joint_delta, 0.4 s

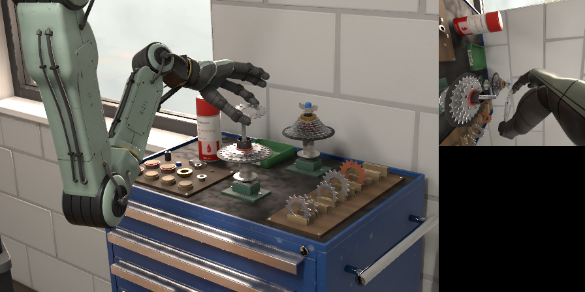R joints -44 3 127 -38 -72 -22, 551 237 207, 63 -43 -65, 69 70 20, 103, tips 19 11 149, 27 105 149, 5 161 140, -19 155 133. Torso joints 820. Base. Camera -190 -1109 656, 42 85 -33, 89 -46 -5

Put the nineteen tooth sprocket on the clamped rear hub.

R484478488503549425485t501505500i500495500m500499500r500500500
